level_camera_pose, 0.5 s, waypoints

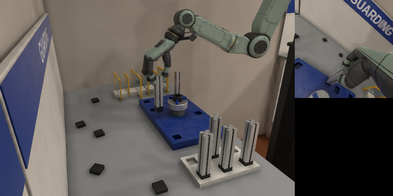R 32 322 913, 0 100 0, -94 0 -33, 22, tips 20 35 148, 27 75 151, 6 77 150, -16 68 146. Base. Camera 532, -1 41 91, 100 4 0
R508580478500600500406500467022t500500500i500500500m500500500r500500500 B500500500

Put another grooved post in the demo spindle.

R498581508500600500406500467007t504530489i499479493m500489496
